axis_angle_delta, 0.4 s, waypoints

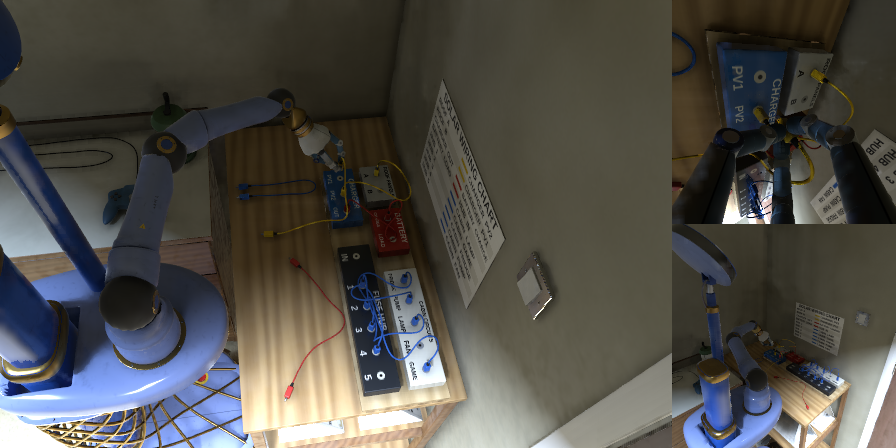R 555 446 919, 58 -19 -79, 73 -32 61, 5, tips 0 -6 143, 13 4 146, -11 3 146. Base. Camera 350 -536 2098, 12 55 -83, 99 -15 4

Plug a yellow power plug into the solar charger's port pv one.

position: 0.6 2.4 -4.9; rotation: -0.40 0.04 0.92 6.6; gripper: 0.0; thumb: 0.0 0.6 -0.3; index: -1.7 -0.6 -0.9; middle: 1.8 -0.5 -1.0
base: 0.0 0.0 0.0
